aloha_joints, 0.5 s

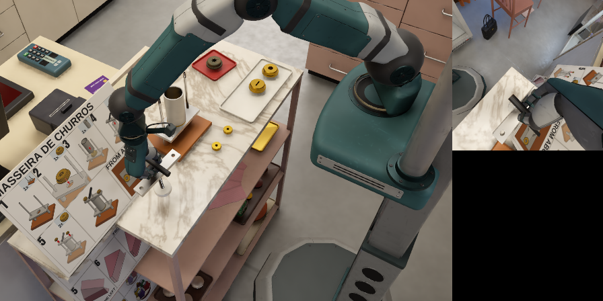R joints -37 53 87 39 -49, 482 299 191, -4 -60 -80, 5 80 -60, 6, tips 15 38 124, 21 60 126, 4 58 126. Torso joints 938. Base. Camera -27 812 1135, 32 -53 -78, -86 -51 0
[-0.646, 0.926, 1.523, 0.687, -0.860, 0.07, 0.015, 0.038, 0.124, 0.021, 0.060, 0.126, 0.004, 0.058, 0.126, 0.938, 0.000, 0.000, 0.000]

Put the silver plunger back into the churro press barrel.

[-0.589, 0.785, 1.626, 0.728, -0.916, 0.00, 0.017, 0.056, 0.117, 0.020, 0.045, 0.120, 0.005, 0.050, 0.122, 0.938, 0.000, 0.000, 0.000]
